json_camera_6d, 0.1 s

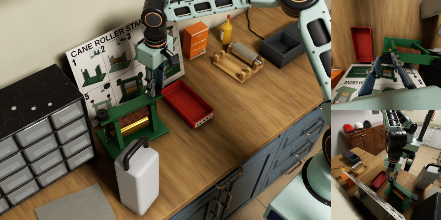R -30 -75 1185, -1 63 77, -58 62 -52, 34. Base. Camera 1876, 1 -63 -77
{"arm": {"position": [-0.030, -0.075, 1.185], "rotation": [0.812, 0.459, -0.362, -0.584, 0.622, -0.522], "gripper": 0.034}, "base": [0.000, 0.000, 0.000]}

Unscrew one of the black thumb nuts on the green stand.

{"arm": {"position": [-0.029, -0.078, 1.184], "rotation": [0.820, 0.450, -0.354, -0.572, 0.629, -0.526], "gripper": 0.000}, "base": [0.000, 0.000, 0.000]}
